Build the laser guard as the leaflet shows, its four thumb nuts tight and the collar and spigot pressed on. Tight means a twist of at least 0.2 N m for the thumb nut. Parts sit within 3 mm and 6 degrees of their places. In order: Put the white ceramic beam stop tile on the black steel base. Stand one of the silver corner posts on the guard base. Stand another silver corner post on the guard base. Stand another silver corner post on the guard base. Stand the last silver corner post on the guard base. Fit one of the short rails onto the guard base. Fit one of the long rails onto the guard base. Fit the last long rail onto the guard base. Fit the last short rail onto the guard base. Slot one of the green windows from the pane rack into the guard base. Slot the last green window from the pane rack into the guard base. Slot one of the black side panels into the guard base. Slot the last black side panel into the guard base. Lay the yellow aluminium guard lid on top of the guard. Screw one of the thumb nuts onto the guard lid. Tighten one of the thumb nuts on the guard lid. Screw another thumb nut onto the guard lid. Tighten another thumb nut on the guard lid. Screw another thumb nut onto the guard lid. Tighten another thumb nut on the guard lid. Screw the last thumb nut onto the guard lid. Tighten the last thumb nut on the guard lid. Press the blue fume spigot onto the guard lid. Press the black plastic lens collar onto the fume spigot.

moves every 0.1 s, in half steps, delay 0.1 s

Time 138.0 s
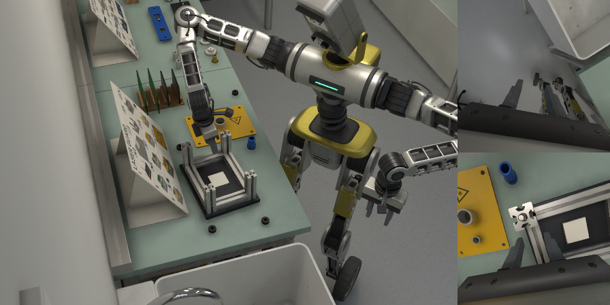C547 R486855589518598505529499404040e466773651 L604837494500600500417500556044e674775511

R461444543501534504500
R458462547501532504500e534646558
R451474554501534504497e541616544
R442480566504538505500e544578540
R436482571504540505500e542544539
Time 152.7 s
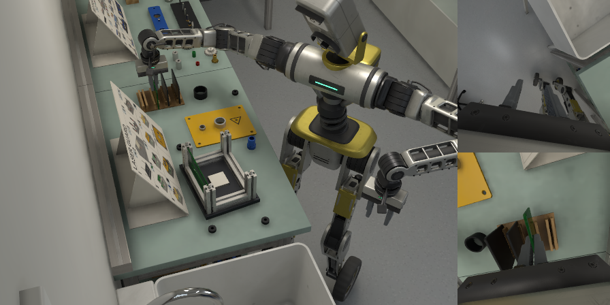C547 R431854665500600500404500473004e497815688 L604836494500600500417500556044e674775511

R531412460e489480500
R545430441500496500500e497472508
R556448426e497466510
R564466418499498498500e496470506
R567476415499498498500e491478499
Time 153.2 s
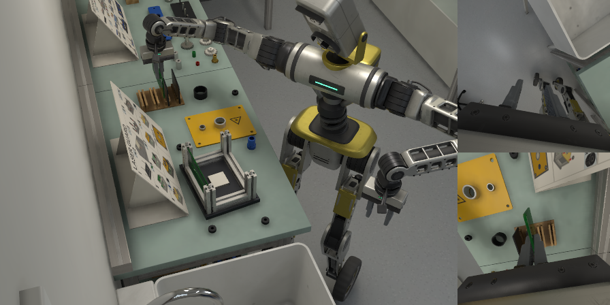C547 R440833653499600500404499470004e495808689 L604837494500600500417500556044e674775511

R566482413499496498500e484484493
R568486410e474486484
R568488410499498498500
R568486410497498499500
R568486410497498499500e454488460
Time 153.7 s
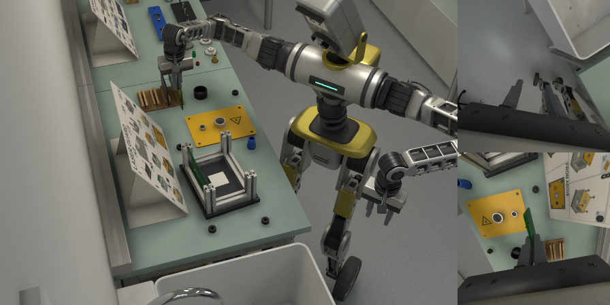C547 R457828630500600500405500468004e490803686 L604837494500600500417500556044e674775511

R568488412499496498500e448482452
R568486410
R569486410499498498500
R569486410499498498500
R568486412497498499500
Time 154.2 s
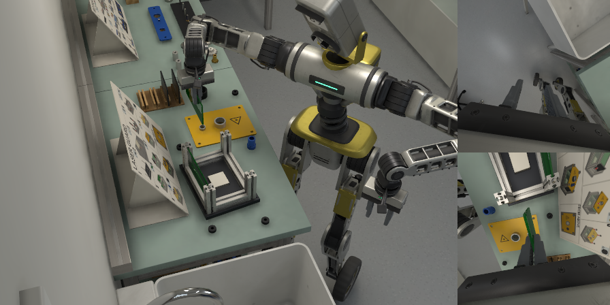C547 R475824606500600500406500466004e476795674 L604836494500600500417500556044e674775511

R568486412497498499500
R568486410499498498500e468408405
R569488410499496498500e478410397
R568490410
R569496410497498499500
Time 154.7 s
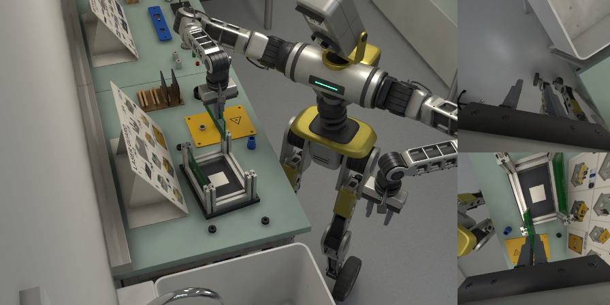C547 R493820583500600500407500463004e466773650 L604837494500600500417500556044e674775511

R566502411497498499500e517424387
R556516424
R543530442
R525538466499498498500
R507536486
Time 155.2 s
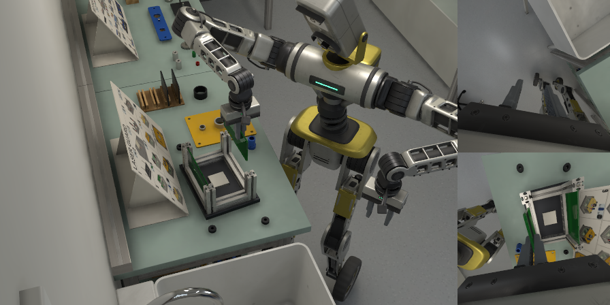C547 R509823563500600500408500462004e469758623 L604837494500600500417500556044e674775511

R501522497
R500508500
hold
hold
R500510500500502500500
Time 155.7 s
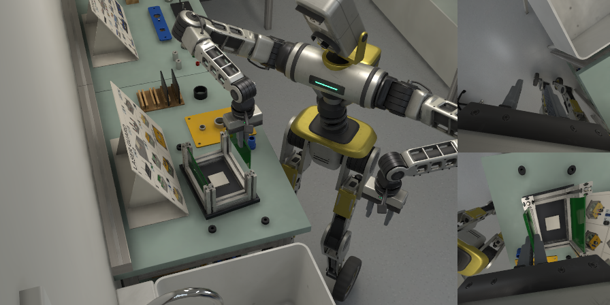C547 R510828562501600500408501461004e469758620 L604836494500600500417500556044e674775511

R500520500
R500526500501500502500
R498532501e504494490
R500552500e503500481
R500570500
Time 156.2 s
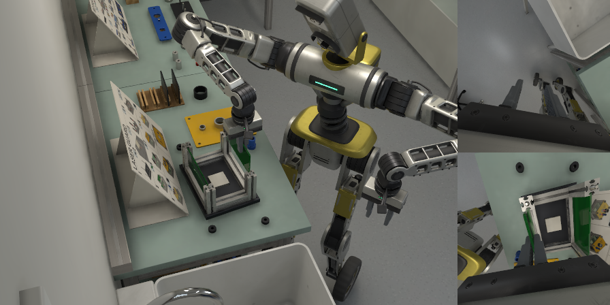C547 R510835562500600500408500461004e469759618 L604837494500600500417500556044e674775511

R500576500
R500570500
R500552500
R500530500
R500512500
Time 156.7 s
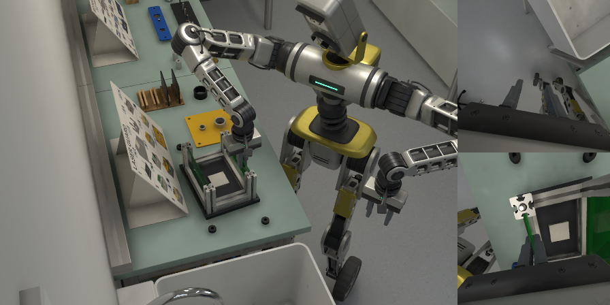C547 R510852561500600500408500461004e469764611 L604837494500600500417500556044e674775511

hold
hold
R500502500500500500516
hold
hold
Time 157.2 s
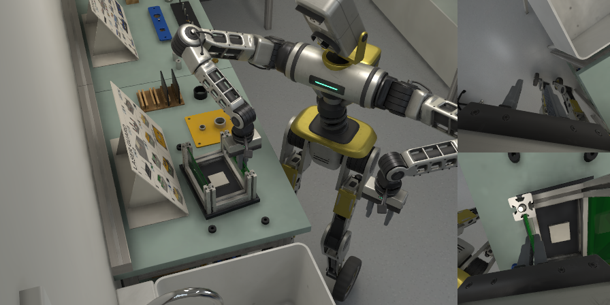C547 R510853561500600500408500461018e469764610 L604837494500600500417500556044e674775511

hold
R500490500
R500476500
R498450501e499488524
R497422503
